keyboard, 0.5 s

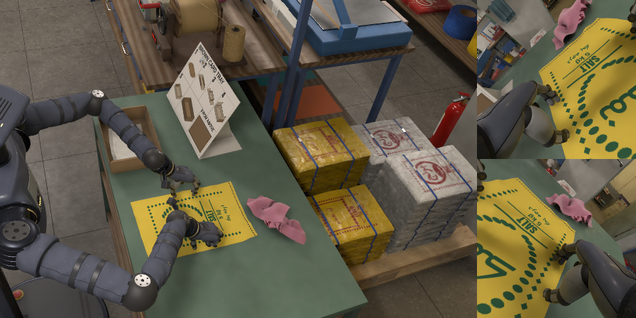R 39 1414 960, 2 100 0, 89 -2 45, 56, tips 15 11 124, 23 83 126, 6 82 125, -10 40 66, -21 39 60. L -48 1414 1175, 2 100 1, -95 2 -31, 56, tips 14 -12 124, 24 -82 126, 6 -82 125, -10 -40 66, -21 -39 59. Base. Camera 2270, 8 72 69, 99 -11 0

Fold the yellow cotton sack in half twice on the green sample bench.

R> d1 f1 x1 L> f3 thumb 0 1 0
